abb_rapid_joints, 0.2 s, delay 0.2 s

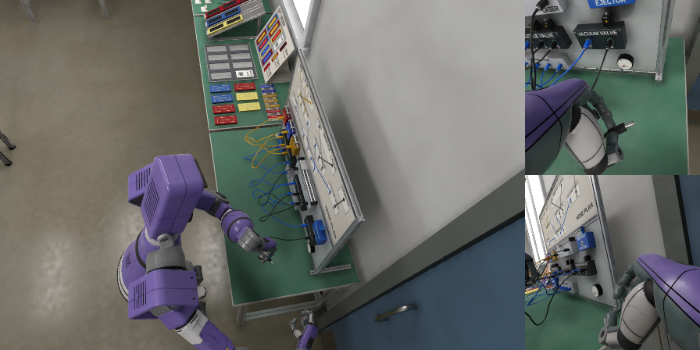R joints 59 46 -80 37 1 76 102, 475 -264 120, -10 86 -50, 80 37 47, 12, tips 18 28 106, 18 66 108, 6 43 74, -10 40 66. L joints 44 10 -54 115 10 -114 99, 389 -32 159, -4 -34 -94, -79 -57 24, 0, tips 18 -35 106, 20 -55 108, 7 -45 62, -10 -43 55. Torso joints 525. Base. Camera 167 -446 1576, 17 50 -85, 98 -19 8
T_ROB_R: MoveAbsJ [58.7,46.3,-79.6,37.0,1.0,76.3,102.4], vmax, fine, tool0;
T_ROB_R: g_MoveTo 11.8;
T_ROB_R: Set_thumb [17.6,28.0,106.1];
T_ROB_R: Set_index [17.7,66.2,107.8];
T_ROB_R: Set_middle [6.5,43.3,73.8];
T_ROB_R: Set_ring [-10.0,39.9,66.1];
T_ROB_L: MoveAbsJ [44.4,9.6,-54.4,114.8,9.9,-114.2,99.0], vmax, fine, tool0;
T_ROB_L: g_MoveTo 0.5;
T_ROB_L: Set_thumb [17.8,-34.7,106.0];
T_ROB_L: Set_index [19.8,-55.5,107.7];
T_ROB_L: Set_middle [6.6,-44.9,62.4];
T_ROB_L: Set_ring [-9.9,-43.2,55.4];
Set_torso [525.2];
Set_base [0.0,0.0,0.0];

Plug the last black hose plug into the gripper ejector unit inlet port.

T_ROB_R: MoveAbsJ [58.7,46.5,-79.6,37.4,1.0,76.2,102.4], vmax, fine, tool0;
T_ROB_R: g_MoveTo 12.0;
T_ROB_R: Set_thumb [17.6,27.9,106.1];
T_ROB_R: Set_middle [6.5,43.2,73.2];
T_ROB_R: Set_ring [-10.0,39.8,65.5];
T_ROB_L: MoveAbsJ [60.2,12.5,-58.4,107.1,30.0,-115.3,120.8], vmax, fine, tool0;
T_ROB_L: g_MoveTo 0.0;
T_ROB_L: Set_thumb [18.8,-41.7,103.0];
T_ROB_L: Set_index [20.6,-47.5,102.6];
T_ROB_L: Set_middle [6.5,-44.9,62.3];
T_ROB_L: Set_ring [-9.9,-43.2,55.3];
